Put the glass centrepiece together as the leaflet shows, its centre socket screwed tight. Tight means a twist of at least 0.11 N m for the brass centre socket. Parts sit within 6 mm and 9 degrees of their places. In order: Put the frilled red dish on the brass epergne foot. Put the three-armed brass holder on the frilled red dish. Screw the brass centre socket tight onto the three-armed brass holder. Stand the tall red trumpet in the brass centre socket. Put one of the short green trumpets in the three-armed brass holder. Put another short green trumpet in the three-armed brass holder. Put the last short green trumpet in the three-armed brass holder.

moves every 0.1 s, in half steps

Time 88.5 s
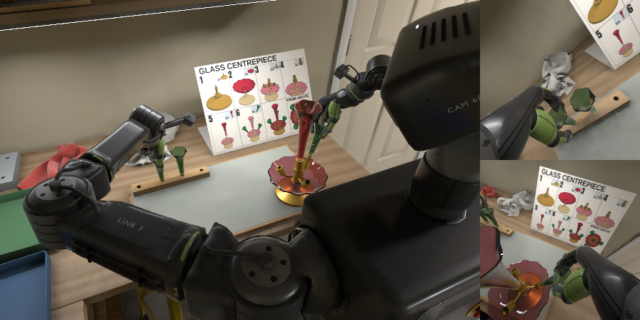C539 R555629443471590467457519588019t514528624i523562625m506563625r489543556l478542551e653585413 L440647430500600500540500408042t515484625i524427626m506426625r490460566l479461560e435591332

R495520490 Lt500490500i500511500m500512500
R497514492 Lt500496500m500505500
R498508493 L503502497t500495500i500506500m500505500
Lt500499500i500501500m500505500
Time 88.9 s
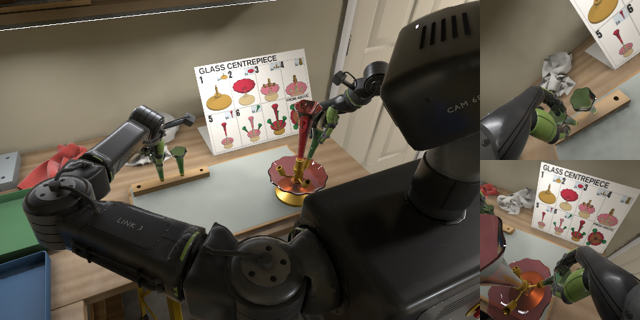C539 R554632441471590467457519588019t514528624i523562625m506563625r489543556l478542551e653586414 L440647430500600500540500408025t515476625i524437626m506436626r490460566l479461560e435591332

Lt500499499
L500502497t500491498i499505498m500502498
Lt501485497i499508498m500504498r500499498l500500498
Lt501486497i499508498m500505497r500500497l501500497
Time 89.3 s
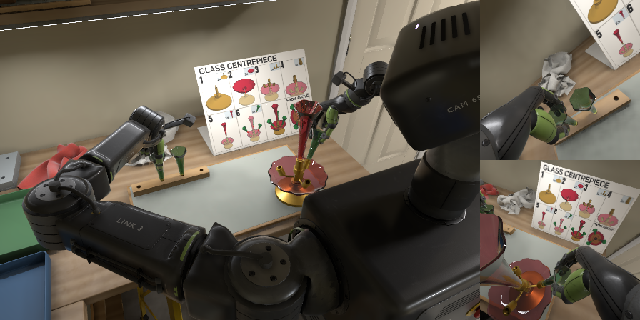C539 R554632441471590467457519589019t514528624i523562625m506563625r489543556l478542551e653586414 L440647430500600500540500408021t515473624i524438626m506437625r490460565l479461559e435591332

Lt501489498r500500497
L503498497i498509497m500506497r500500497l501500497
L503480497r500500497
L501458499
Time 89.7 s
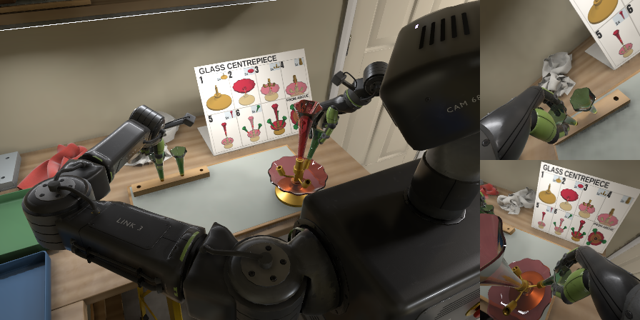C539 R554632441471590467457519589019t514528624i523562625m506563625r489543556l478542551e653586414 L440645430500600500540500408020t515473624i524438626m506437625r490460561l479461555e435591332

L501446499t501489497i498509497m500507497r500500497l500500498
L501448496l500500498e503472506
L501468496t502488497r500499497l500499498
L501490499
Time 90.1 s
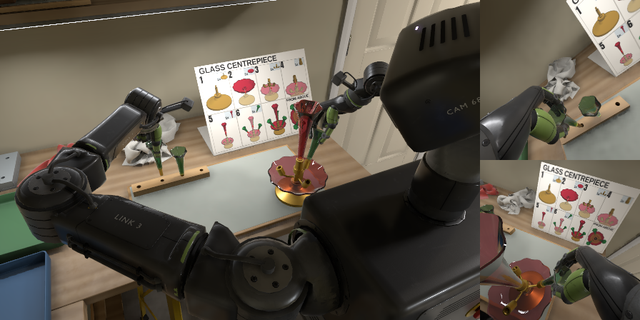C539 R554632441471590467457519589019t514528624i523562625m506563625r489543556l478542551e653586414 L440635430500600500540500408019t515473624i524438625m507438625r491460558l479461553e435586331

R500500497 Ll500499499
Lt502487497m499507497r499499499l500499499
Li499509497
Lr500498499l500499499
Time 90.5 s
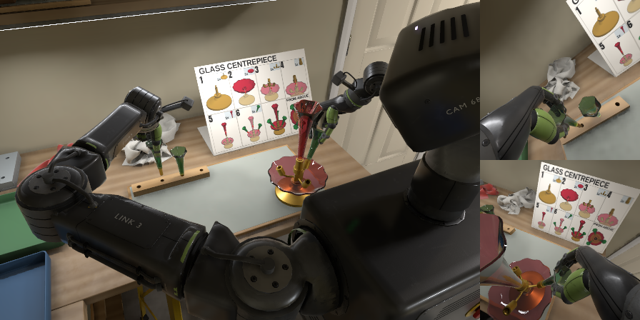C539 R554632441471590467457519589019t514528624i523562625m506563625r489543556l478542551e653586414 L440635430500600500540500408019t515473624i524439625m506438625r490459557l478459552e435586331

hold
Lt502486497
Rt500508498i500495498m500493497 L504498496m500507497
Rt500503499i500498499m500498499 L525480491502512504500r499499500
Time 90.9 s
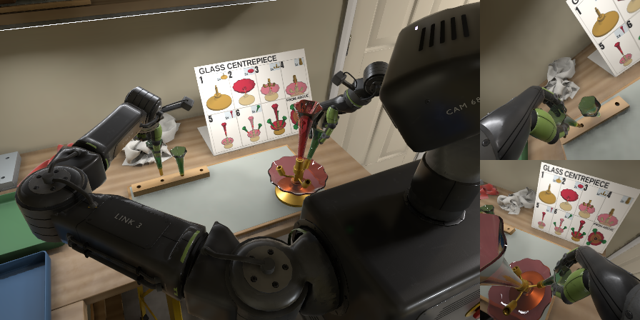C539 R554632441471590467457519589019t514528624i523562625m506563625r489543556l478542551e653586414 L440635430500600500540500408019t515472624i525439625m506438625r490457556l478459551e435586331

R501500499t500499500i500501500m500501500 L548456484506524508500
Rt500497500i499503500m500503500 L564440478507530510500
Rt500495500i499505500m500505500 L571434473506534511500
Rt500482500i500519500m500518499r500498504l501498503 L577436473506536511500
